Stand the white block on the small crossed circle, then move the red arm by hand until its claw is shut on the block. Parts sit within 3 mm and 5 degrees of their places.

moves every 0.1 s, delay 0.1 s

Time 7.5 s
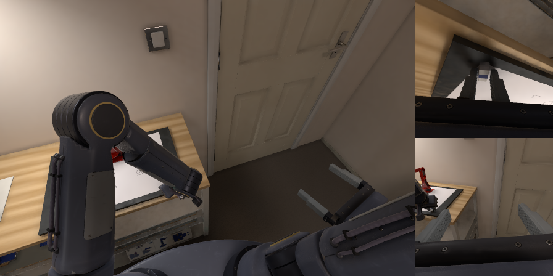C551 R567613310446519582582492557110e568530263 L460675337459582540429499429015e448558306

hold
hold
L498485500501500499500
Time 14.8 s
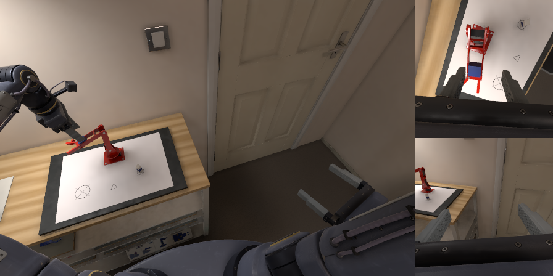C551 R567613309446519582582492557110e569530262 L385628359511599508558500418058e378572276

hold
hold
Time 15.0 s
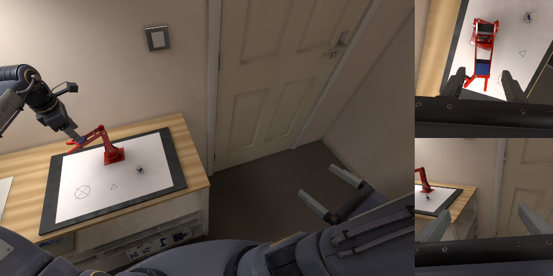C551 R567613309446519582582491557110e569530263 L383630360510599506556499417058e379574278

L500500500
hold
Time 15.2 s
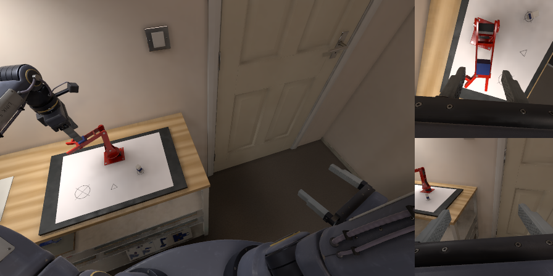C551 R567613309446519582582491557110e569530263 L383630360509599506556500417058e379573278

L501506500500499500492
L502518500
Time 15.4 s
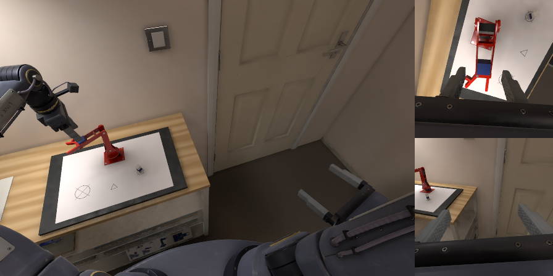C551 R567613309446519582582491557110e569530263 L383631361509599506557500418058e378574279

L503526500
L503528501
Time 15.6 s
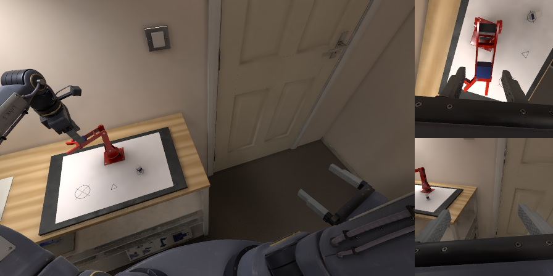C551 R567613309446519582582492557110e569530263 L384637361510599506557499418050e378576279

L502523501
L502517500
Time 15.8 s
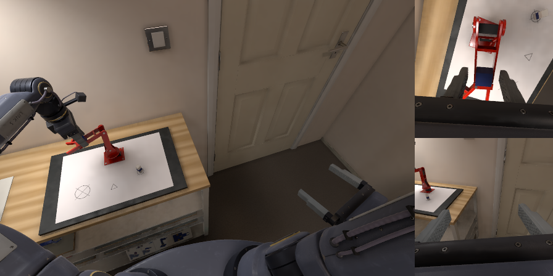C551 R567613309446519582582492557110e569530263 L384642361509599506557499418050e377578280

L502509499
L501503499
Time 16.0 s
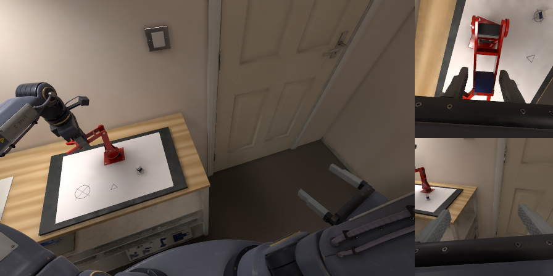C551 R567613309446519582582491557110e569530263 L384645361509599506557500418050e376579280

hold
L500499499500500500477
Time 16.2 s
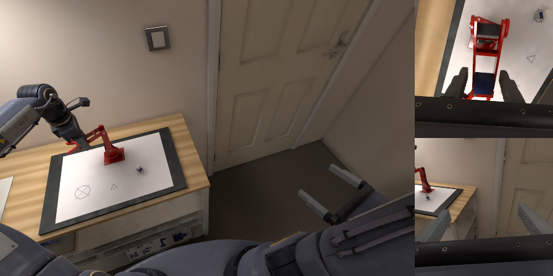C551 R567613309446519582582491557110e569530263 L384645361509599506557500418050e376579280

L501499499
hold
hold
